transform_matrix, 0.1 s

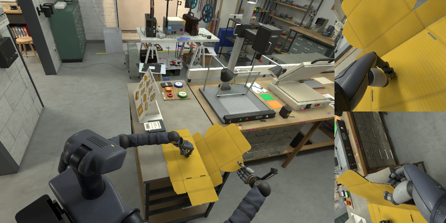R 734 -330 985, 41 90 -15, 51 -37 -77, 25, tips 15 26 124, 21 66 125, 4 67 125, -12 68 122, -27 70 109. L 639 -28 877, 1 0 -100, -87 48 -1, 0, tips 14 -48 121, 22 -49 125, 7 -49 125, -12 -51 122, -27 -53 110. Base. Camera -61 -377 1860, 61 48 -63, 66 -75 8
right matrix: 0.752 0.514 0.413 0.734 -0.240 -0.370 0.897 -0.330 0.614 -0.774 -0.155 0.985; gripper: 0.025; thumb: 0.015 0.026 0.124; index: 0.021 0.066 0.125; middle: 0.004 0.067 0.125; ring: -0.012 0.068 0.122; little: -0.027 0.070 0.109
left matrix: -0.485 -0.875 0.008 0.639 -0.875 0.485 -0.001 -0.028 -0.003 -0.007 -1.000 0.877; gripper: 0.000; thumb: 0.014 -0.048 0.121; index: 0.022 -0.049 0.125; middle: 0.007 -0.049 0.125; ring: -0.012 -0.051 0.122; little: -0.027 -0.053 0.110
base: 0.000 0.000 0.000

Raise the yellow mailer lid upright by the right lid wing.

right matrix: 0.752 0.513 0.413 0.735 -0.241 -0.370 0.897 -0.330 0.613 -0.774 -0.155 0.984; gripper: 0.019; thumb: 0.015 0.029 0.124; index: 0.021 0.062 0.125; middle: 0.004 0.063 0.125; ring: -0.012 0.063 0.122; little: -0.028 0.065 0.109
left matrix: -0.486 -0.874 0.002 0.639 -0.874 0.486 0.001 -0.029 -0.001 -0.001 -1.000 0.873; thumb: 0.021 -0.082 0.099; index: 0.019 -0.027 0.112; middle: 0.005 -0.039 0.119
